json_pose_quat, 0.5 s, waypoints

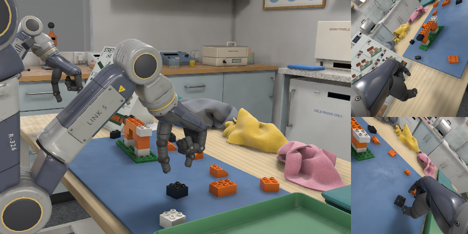R 434 -184 77, -1 0 -100, 98 19 -1, 26, tips 15 19 124, 15 75 125, 6 44 74, -10 40 66, -21 39 60. L 378 390 122, 0 -1 -100, -86 51 -1, 25, tips 15 -19 124, 15 -75 125, 6 -44 74, -10 -40 66, -21 -39 59. Base. Camera 44 -829 338, 50 84 -22, 86 -51 2
{"right": {"position": [0.434, -0.184, 0.077], "rotation": [0.005, -0.636, -0.772, 0.003], "gripper": 0.026, "thumb": [0.015, 0.019, 0.124], "index": [0.015, 0.075, 0.125], "middle": [0.006, 0.044, 0.074], "ring": [-0.010, 0.040, 0.066], "little": [-0.021, 0.039, 0.060]}, "left": {"position": [0.378, 0.390, 0.122], "rotation": [0.000, -0.497, 0.868, -0.003], "gripper": 0.025, "thumb": [0.015, -0.019, 0.124], "index": [0.015, -0.075, 0.125], "middle": [0.006, -0.044, 0.074], "ring": [-0.010, -0.040, 0.066], "little": [-0.021, -0.039, 0.059]}, "base": [0.000, 0.000, 0.000]}

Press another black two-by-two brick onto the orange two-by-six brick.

{"right": {"position": [0.435, -0.184, 0.046], "rotation": [0.004, -0.637, -0.771, 0.003], "thumb": [0.015, 0.018, 0.124]}, "left": {"position": [0.378, 0.391, 0.122], "thumb": [0.016, -0.019, 0.124]}}
